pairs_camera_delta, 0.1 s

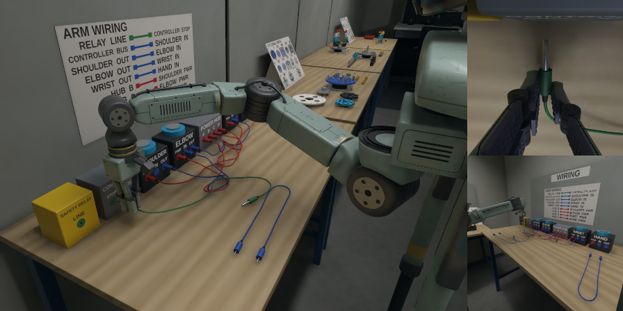R -259 124 817, 0 89 46, 47 -40 79, 12. Base. Camera 547, 0 -89 -46

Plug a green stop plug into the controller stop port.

position x=-4 y=+2 z=+4 rotation rx=+0.1 ry=-0.3 rz=+0.2 grip=-12 | base forward=+0 left=+0 turn_left=+0.0
